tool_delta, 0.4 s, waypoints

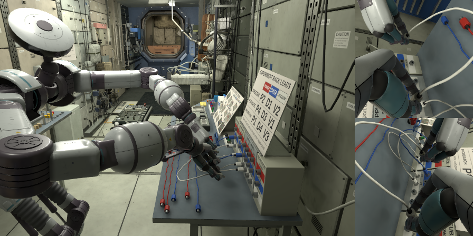R 152 509 832, 61 76 -22, 33 1 95, 3, tips 23 42 153, 24 75 156, 9 56 78. L 161 507 1025, 62 77 17, -24 -1 97, 4, tips 20 -39 153, 26 -71 156, 9 -55 79. Base. Camera 653, 0 32 95, 100 1 0

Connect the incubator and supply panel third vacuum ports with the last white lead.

R485514586484500482497t504527490i505472489m500500500 L499436577516501518496t504472490i503527488m500499499 B500500500
